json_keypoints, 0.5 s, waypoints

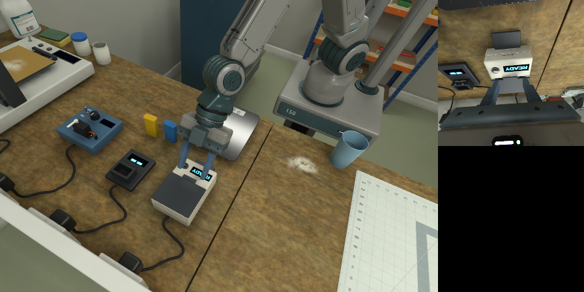R 606 -213 87, 50 0 -87, 0 100 0, 50. Camera 888 -57 573, -60 -21 -77, -45 89 10
{"arm": {"points": [546.1, -212.8, 190.8, 605.7, -248.5, 86.8, 605.7, -178.0, 86.6]}}

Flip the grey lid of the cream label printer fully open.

{"arm": {"points": [555.3, -214.8, 170.9, 614.7, -250.7, 66.9, 615.0, -180.2, 66.6]}}
